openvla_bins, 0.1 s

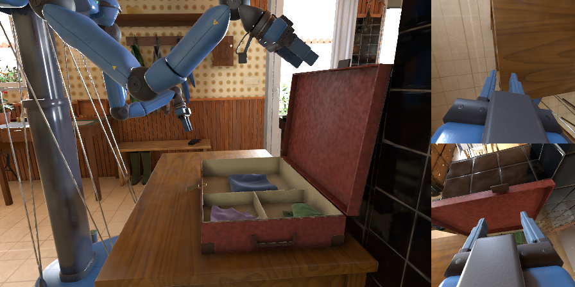R 226 -214 613, 82 55 19, 7 24 -97, 75. L -158 -82 1379, 33 94 6, -20 14 -97, 31. Base. Camera 388, -2 -97 -24

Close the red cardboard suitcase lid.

137 122 127 128 129 124 203 128 128 128 128 128 128 85 128 128 128
